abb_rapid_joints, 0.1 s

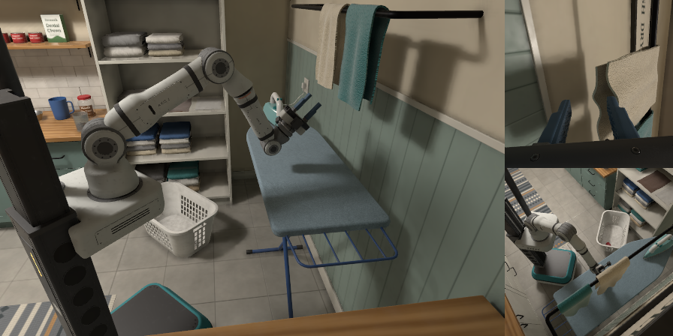R joints 26 57 95 14 -110 81, 675 -354 1153, 48 -48 73, -52 52 68, 43. Torso joints 547. Camera -326 -847 1481, 69 53 -48, 61 -79 0
MoveAbsJ [25.9,57.4,94.7,13.9,-110.1,80.6], vmax, fine, tool0;
g_MoveTo 43.3;
Set_torso [546.6];

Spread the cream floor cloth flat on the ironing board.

MoveAbsJ [26.3,56.9,94.9,13.4,-110.3,80.7], vmax, fine, tool0;
